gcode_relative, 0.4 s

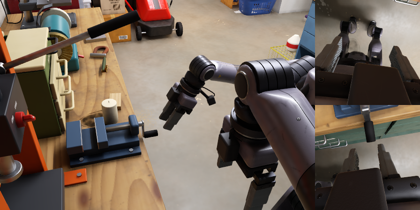R 352 -426 63, 51 0 -86, 0 -100 0, 39. L 341 -21 244, 0 0 -100, 0 -100 0, 94. Camera 565 264 660, -21 -78 -59, -97 26 0

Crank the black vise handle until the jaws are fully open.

T1 G91 G1 X9.9 Y-1.2 Z-16.4 A0.1 B-2.8 C-0.1 S39.3
